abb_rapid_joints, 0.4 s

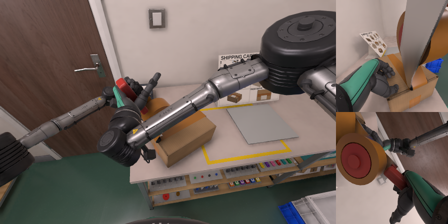R joints 101 1 -113 115 9 -107 1, 440 59 1190, 82 -51 24, 57 74 -36, 40, tips -12 -14 116, 21 41 66, 6 40 66, -10 35 63, -20 33 61. L joints 52 35 -63 69 -57 61 132, 481 53 955, -37 -47 -80, -48 83 -27, 28, tips 15 -26 124, 21 -68 125, 4 -68 126, -12 -69 122, -28 -71 109. Torso joints 370. Base. Head 0 45. Camera 89 0 1430, 69 0 -72, 0 -100 0
T_ROB_R: MoveAbsJ [100.7,1.2,-112.7,115.0,9.4,-107.5,0.8], vmax, fine, tool0;
T_ROB_R: g_MoveTo 39.6;
T_ROB_R: Set_thumb [-11.9,-13.9,116.5];
T_ROB_R: Set_index [21.0,41.4,65.6];
T_ROB_R: Set_middle [5.6,40.0,65.5];
T_ROB_R: Set_ring [-9.7,35.2,62.7];
T_ROB_R: Set_little [-19.9,32.9,61.0];
T_ROB_L: MoveAbsJ [51.8,35.0,-62.9,68.6,-57.3,60.9,132.2], vmax, fine, tool0;
T_ROB_L: g_MoveTo 27.6;
T_ROB_L: Set_thumb [15.4,-25.6,124.5];
T_ROB_L: Set_index [21.0,-68.0,125.5];
T_ROB_L: Set_middle [3.8,-68.5,125.6];
T_ROB_L: Set_ring [-12.5,-69.0,121.7];
T_ROB_L: Set_little [-27.6,-70.9,109.4];
Set_torso [370.5];
Set_base [0.0,0.0,0.0];
Set_head [0.0,45.0];

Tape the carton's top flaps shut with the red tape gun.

T_ROB_R: MoveAbsJ [96.4,-5.7,-112.6,110.0,4.6,-112.1,-7.5], vmax, fine, tool0;
T_ROB_R: g_MoveTo 42.4;
T_ROB_R: Set_thumb [-11.9,-13.2,117.1];
T_ROB_R: Set_index [21.6,44.1,61.1];
T_ROB_R: Set_middle [4.6,42.7,60.0];
T_ROB_R: Set_ring [-11.4,36.7,55.2];
T_ROB_R: Set_little [-19.3,34.5,57.6];
T_ROB_L: MoveAbsJ [51.1,34.3,-62.8,67.3,-57.3,60.8,130.6], vmax, fine, tool0;
T_ROB_L: g_MoveTo 34.7;
T_ROB_L: Set_thumb [2.3,-18.5,124.0];
T_ROB_L: Set_index [21.0,-68.4,125.8];
T_ROB_L: Set_middle [3.9,-68.9,125.2];
T_ROB_L: Set_ring [-13.0,-69.8,122.3];
T_ROB_L: Set_little [-27.5,-70.8,109.4];
Set_base [0.0,0.1,0.0];
